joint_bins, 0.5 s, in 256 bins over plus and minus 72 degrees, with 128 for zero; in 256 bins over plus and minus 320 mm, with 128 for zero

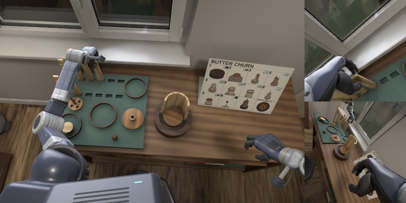R joints 91 97 -94 100 126 -61 -55, 404 -340 352, 0 0 -100, 57 82 0, 32, tips 15 23 124, 24 70 126, 6 70 125, -10 40 66, -22 38 59. L joints 59 56 -61 59 40 -58 11, 603 488 203, -1 0 -100, -95 -33 0, 32, tips 15 -23 125, 23 -70 126, 7 -70 126, -10 -40 66, -21 -39 60. Torso joints 731. Base. Camera 123 -34 1195, 36 14 -92, 38 -93 0

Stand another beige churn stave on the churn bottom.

128 128 128 128 128 128 128 84 128 128 128 128 128 128 128 128 128 128 128 128 128 128 128 128 128 128 128 128 128 128 49 128 126 128 128 131 128 128 131 128 128 128 128 128 128 128 128 128 128 128
